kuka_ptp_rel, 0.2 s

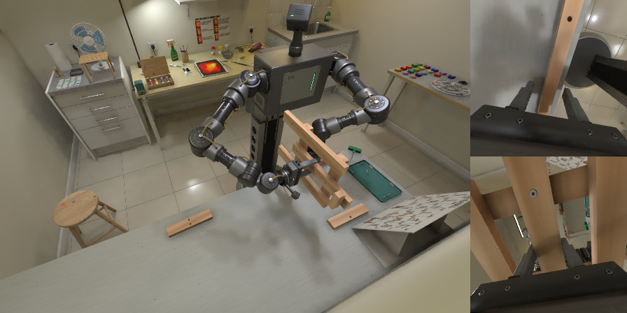R joints 66 59 -85 99 -3 49 -22, 518 -182 307, 0 100 1, 0 1 -100, 47. L joints 85 -8 -119 109 -64 -14 -66, 341 -2 39, 0 0 -100, -100 0 0, 57. Torso joints 791. Base. Camera 921 -689 975, -64 26 -73, 40 92 -2

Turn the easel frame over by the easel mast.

R: GRIP(37.7)
L: PTP_REL {A1 0.27, A2 0.07, A3 0.20, A4 0.33, A5 -0.13, A6 0.16, A7 0.23}
